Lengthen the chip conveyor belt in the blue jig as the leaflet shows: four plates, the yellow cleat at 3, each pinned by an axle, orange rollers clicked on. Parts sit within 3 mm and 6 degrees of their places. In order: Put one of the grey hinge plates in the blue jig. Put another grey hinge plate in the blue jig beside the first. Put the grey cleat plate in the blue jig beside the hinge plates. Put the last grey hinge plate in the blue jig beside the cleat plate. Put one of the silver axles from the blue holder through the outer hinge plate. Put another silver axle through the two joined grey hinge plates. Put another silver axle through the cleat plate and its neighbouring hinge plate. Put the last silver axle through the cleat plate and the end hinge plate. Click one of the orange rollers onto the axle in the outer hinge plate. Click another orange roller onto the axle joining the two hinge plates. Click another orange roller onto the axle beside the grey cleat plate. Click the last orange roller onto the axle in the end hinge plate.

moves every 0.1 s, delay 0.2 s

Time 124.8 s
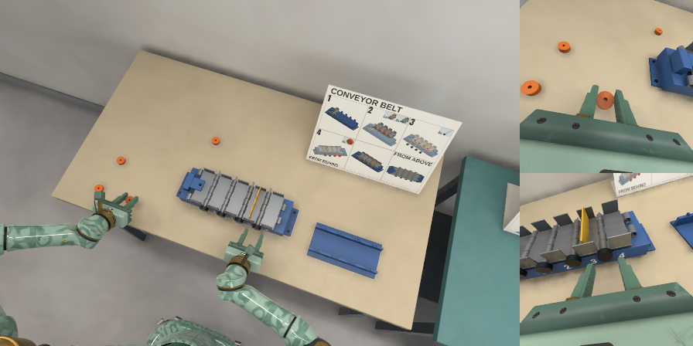C567 R493791319529555579594500466042e532746232 L387791353526564572594500465029e315716294

hold
hold
R499488496499500500500 L508492497495497502500
R497475492497499500500 L517485493490493503500
R497465489496499501500 L524479490486491504500
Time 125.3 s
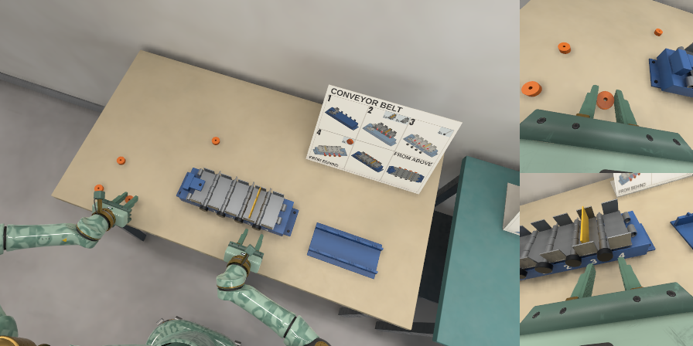C567 R493790319529555578594500466042e532746232 L387790353526565571594500466029e315716294

R496462487496500502500 L527476489484491505500e530475521
R495460486495501502500 L529474488482492505500e536470521
R495461486495501502500 L529474488482493505500
R496466488496501501500 L525476490484495504500
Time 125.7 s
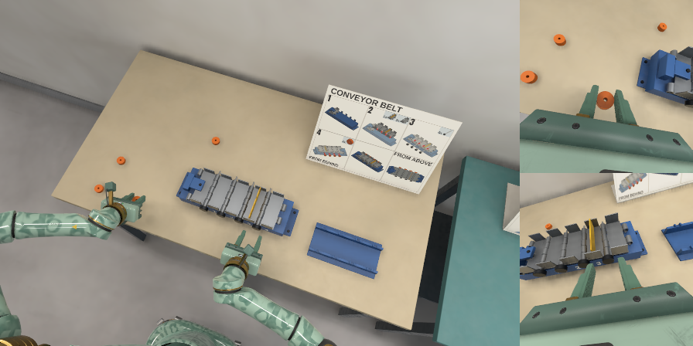C567 R491776314527560576594500466042e535742232 L397781349514579559597499478029e324709301

R497473491497500501500 L521480492486496503500
R498485495 L512488495
L504496498497499500500
hold
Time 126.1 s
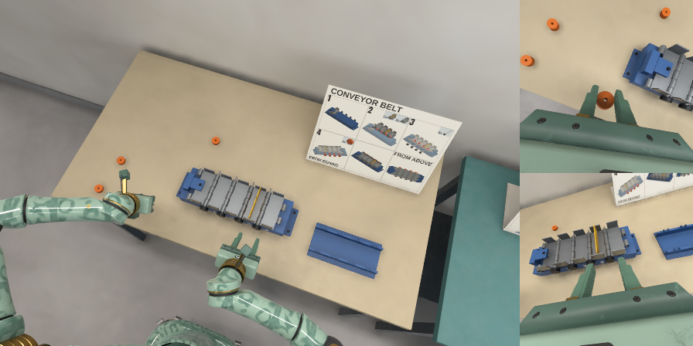C567 R489763310526564572594500466042e537736234 L407772346506591542599500485029e337698306

L500499500500500500500
hold
B502501498
B505503495
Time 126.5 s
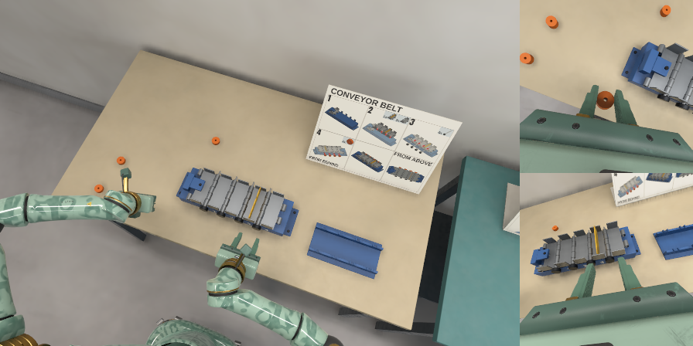C567 R489762310526564572594500466042e537736234 L407772346506591541599500485029e338697307

B508506491
B511508487
B515509483
B518511480
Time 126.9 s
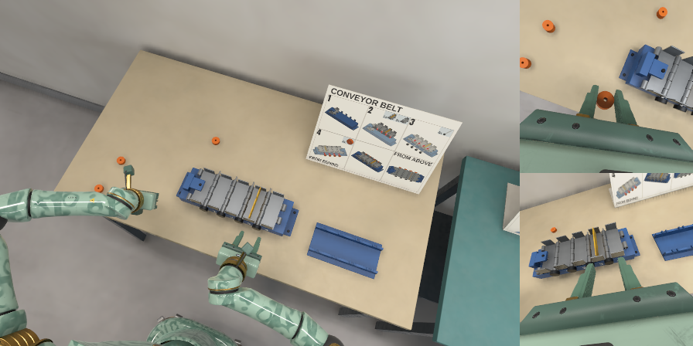C567 R491762311527564572593500464042e537736234 L409772349507591541599500483029e339697310

B521512477
B523514475
B525515473
B526516471
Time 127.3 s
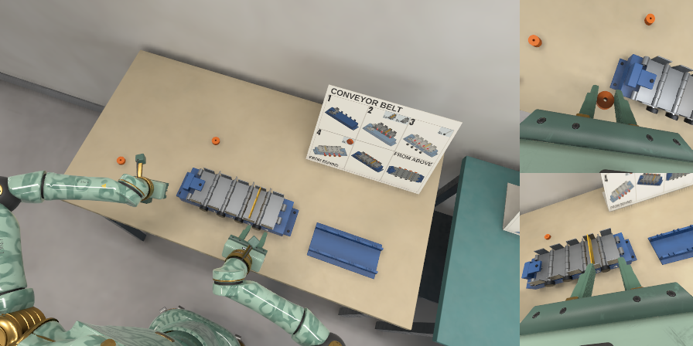C567 R496762315532564570591500458042e537736236 L417772358509591540597500477029e344697323

B527516470
L500500499 B528516470
B528517470
B527516471
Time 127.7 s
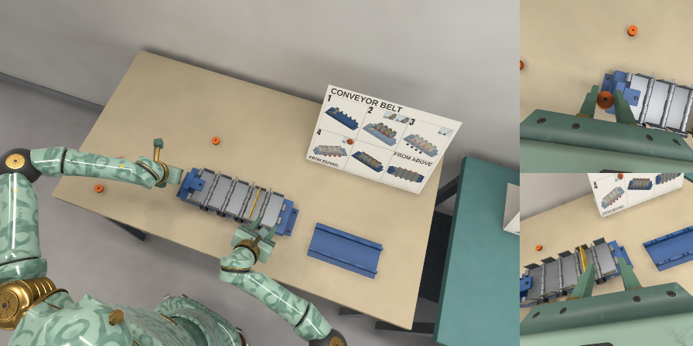C567 R504762321538564567587500451042e538736238 L429772370513591539595500469029e353697341

B526515472
B524515473
B522514475
B520512478
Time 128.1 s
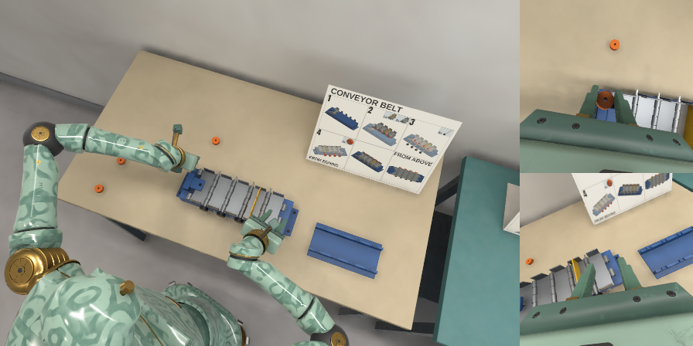C567 R512762326543564563582500443042e539736241 L441772381516591538592500461029e363697359

B518511481
B515509484
B511507487
B507505491
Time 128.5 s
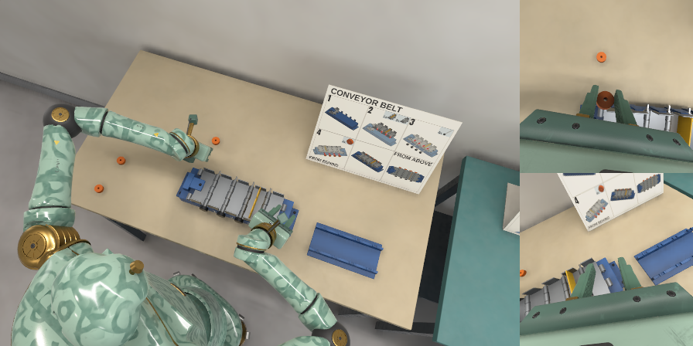C567 R518762329547564561579500438042e539736242 L451772389518591537589500455029e372697372

B504502496
hold
hold
hold
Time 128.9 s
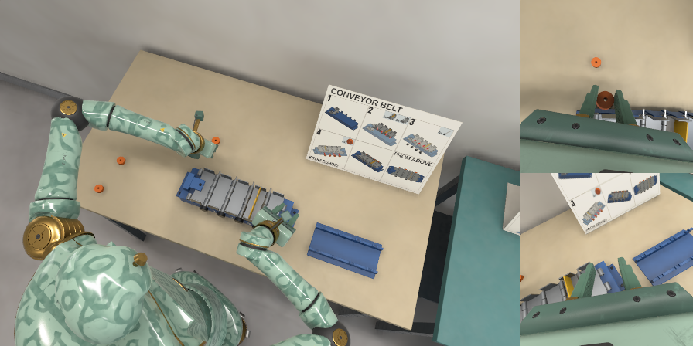C567 R520762330548564559577500437042e540736243 L454772391519591536588500453029e376697377

hold
R484501497500496500460 L507504494495498502500
R467503494500491499460 L515508488490497505500
R455506493500487499478 L520511483487496507500
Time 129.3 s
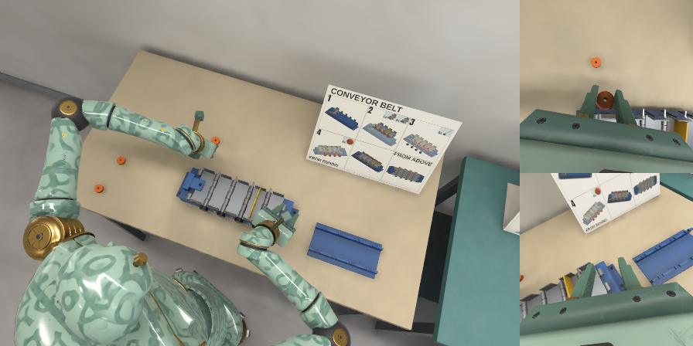C567 R520762330548564560578500437037e540736243 L455772391519591536589500454029e376697378

R448508493500485499500 L522513481485495507500
R447510493499483500500 L523515481484495507500
R449512494499482501500 L523516481484495507500
R451514496499481501500 L521515483486496505500
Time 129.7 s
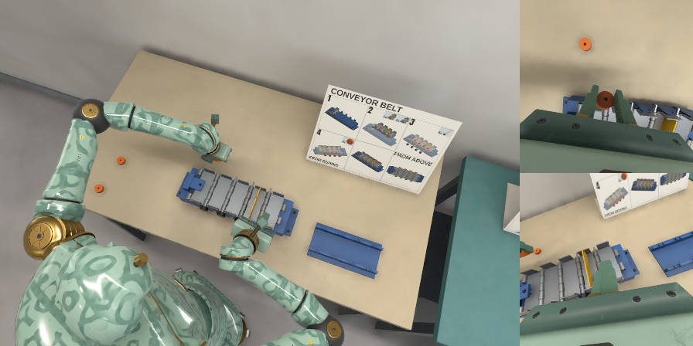C567 R500765327536564568589499454000e537740246 L463777384508598518592500460029e390699377

R454516497499481502500 L516512487489497503500
R455517499499481502500 L508507493494498502500
R456519501499481501500
R455521503500481501500 L500499499
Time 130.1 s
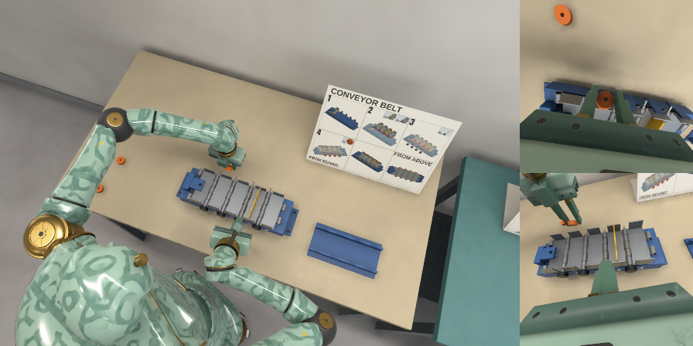C567 R479772326515565574598500479000e534744250 L471783378500600499594500465029e403705374

R455523505500482502500
R455526508500482501500
R457527511500482500500
R463525511500485500500
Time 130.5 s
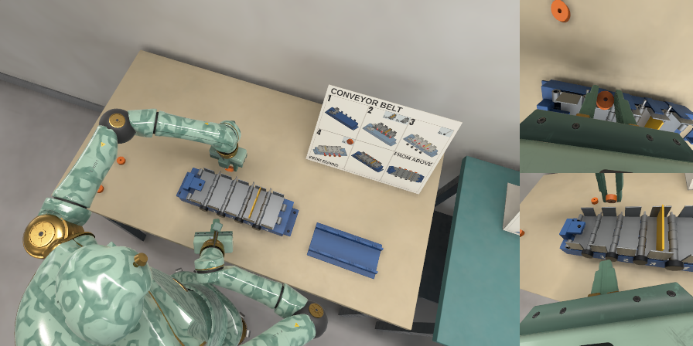C567 R460781327494566575600502506000e529748254 L472784378499600498594500465029e404705373

R471520510501489499500
R484511506
R495503502500498500500
R500500500
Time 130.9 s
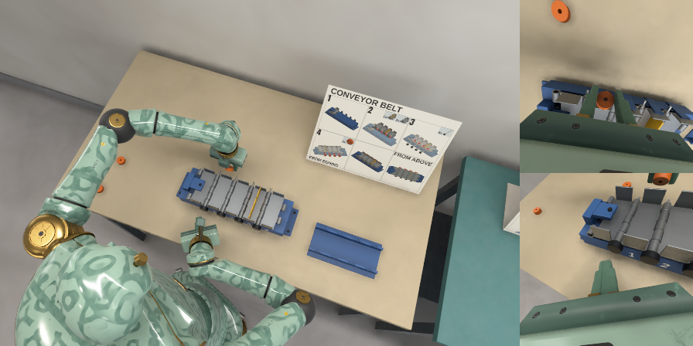C567 R446791332481565573597500525000e523750261 L472784378499600498594500465029e404705373

hold
hold
hold
R502502504 L499510502499499500505
R504505507501500500500 L498519503
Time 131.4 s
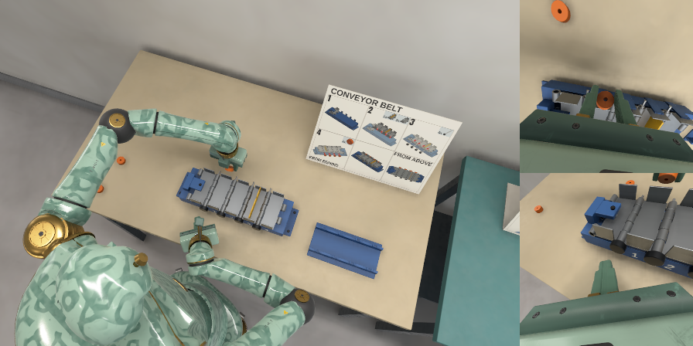C567 R445791332480566573597501526000e522751262 L472784378499600498594500465029e404705373

R504505508 L497519499
R504503507501500501500 L497513495
R503501506 L497509493
R502500505 L498506493
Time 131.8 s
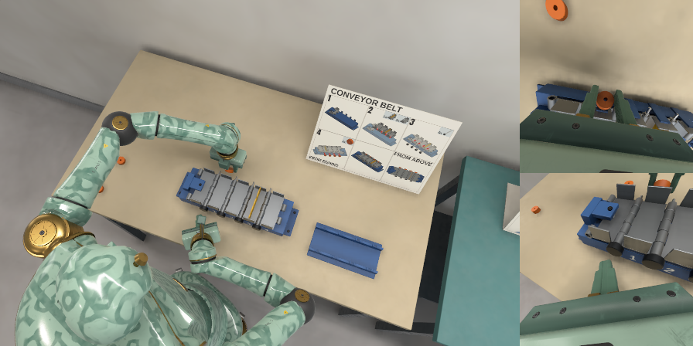C567 R447793334480565573597501526000e522750262 L471789378499600497594500466029e404709373

R501499505 L498505494e501498500
R501499504 L497505492
R501499502 L497504492
L498503494
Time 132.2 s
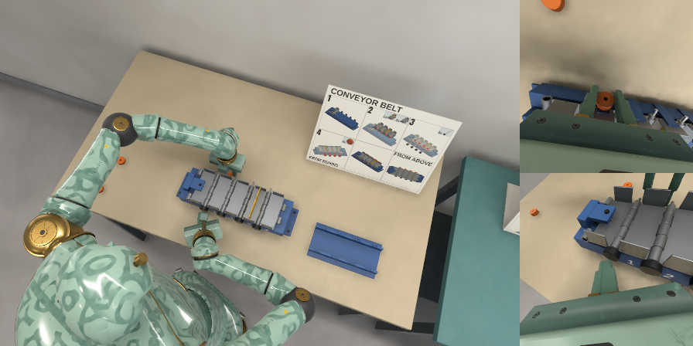C567 R448793337480564574597501526000e522750263 L470793376499600498594500466030e404710373

L501501503
L503499511
L498496516
L490496514500499500500
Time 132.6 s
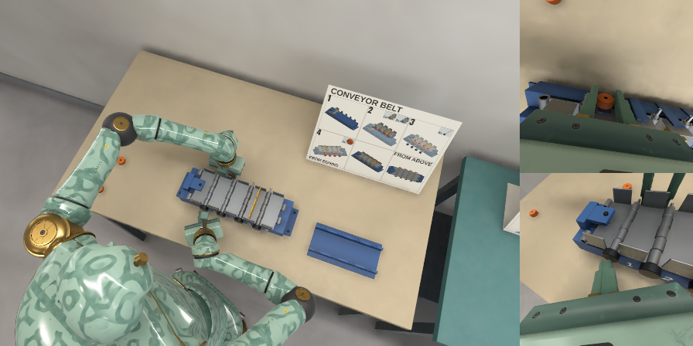C567 R448793338480564574597501526000e522749263 L470794375499600498594500466029e404711373

L484497511
L483497508
L488498504
L496499500
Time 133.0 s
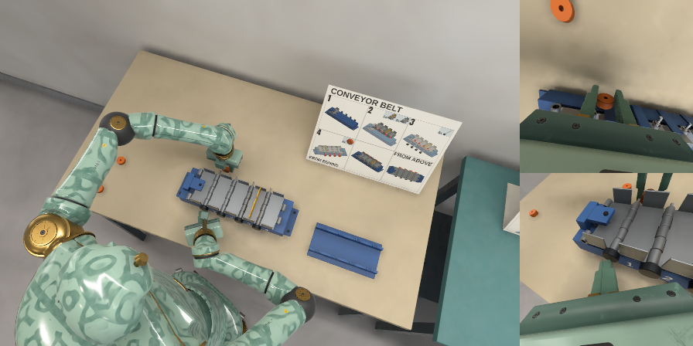C567 R448793338480564574597501526000e522749263 L467793381499600497594500467029e401711374

L499500498
L500499498
hold
hold
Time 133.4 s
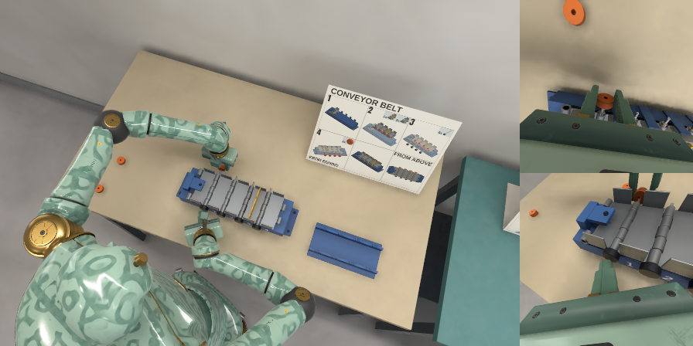C567 R448793337480564574597501526000e522749263 L464793382499600497594500467029e398710375

hold
L499500498501501500490
L499500497
L499499496
L498499496
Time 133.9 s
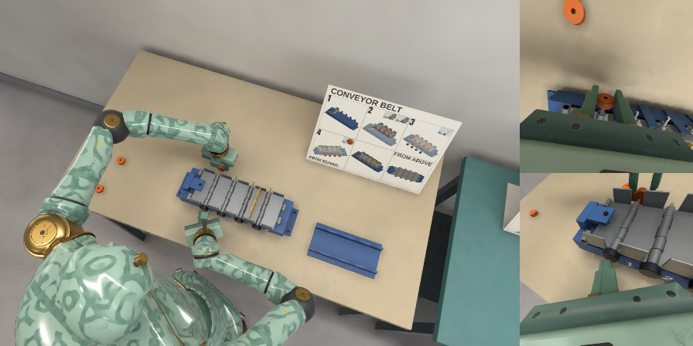C567 R448793337480564574597501526000e522749263 L464793381499600498594500466029e398710375

L498499496
R500500500 L498499495
L498499494
L498500494
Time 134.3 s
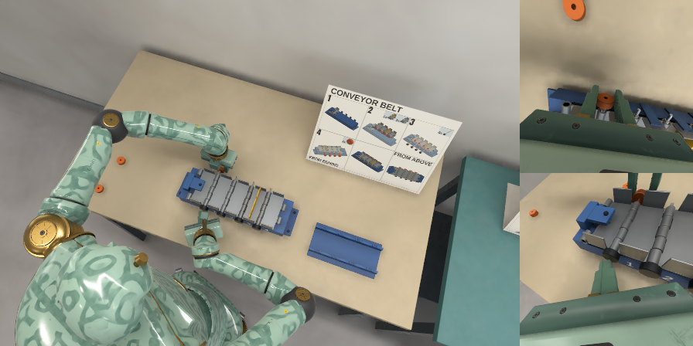C567 R448793337480564574597501526000e522749263 L463793380499600498594500466029e397710375

hold
hold
hold
L498499496
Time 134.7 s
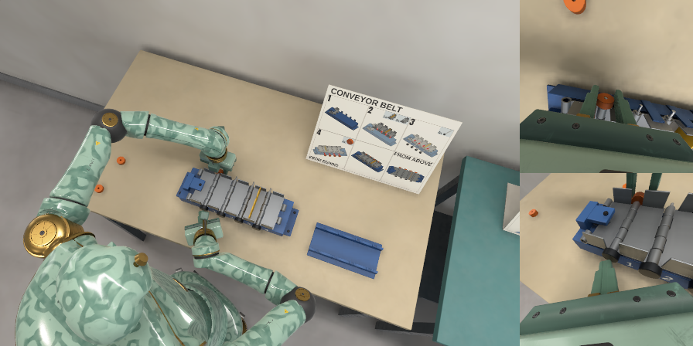C567 R448793338480564574597501526000e522749263 L462793378499600498594500466029e397709376

R500500501 L497499493
R501499503 L497499493
R502499505 L497500493
R502499506 L497500492
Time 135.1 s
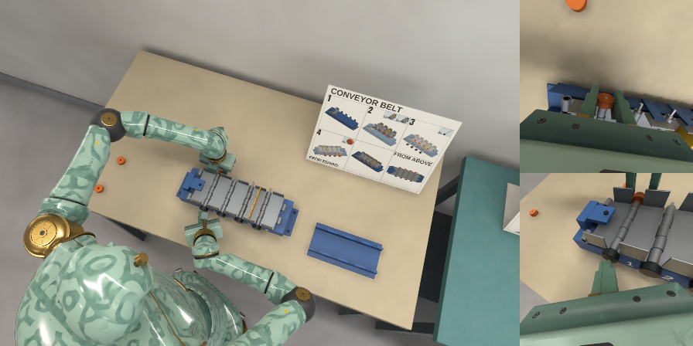C567 R448793337479565573597501526000e522749263 L462792377500600499594500466029e396709376

R502499506501500499500
R502499506 L497500492
L498500494
R502499503 L499500497
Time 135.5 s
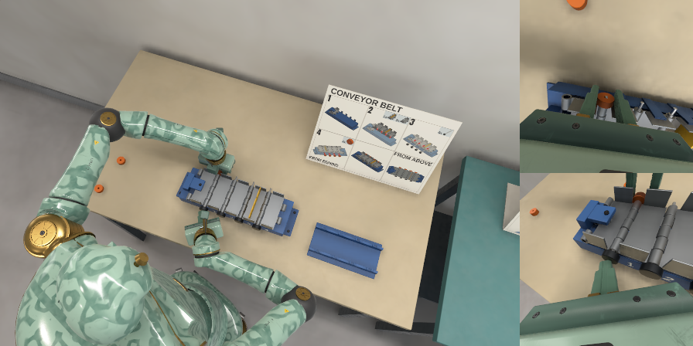C567 R448793338478565573596502527000e523749263 L462793376500600500594500466029e396709376

R501499500 L500500501
R501499500 L501500504
R500499499 L502499505
L502499505
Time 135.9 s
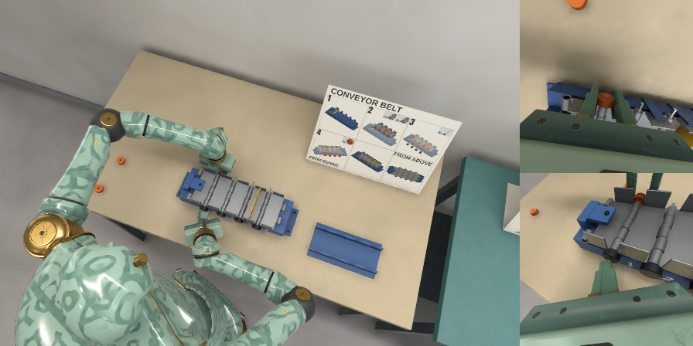C567 R448793337479565573596501527000e523749263 L462793377500600499594500467028e396709376

R499500499
L501499505
hold
hold
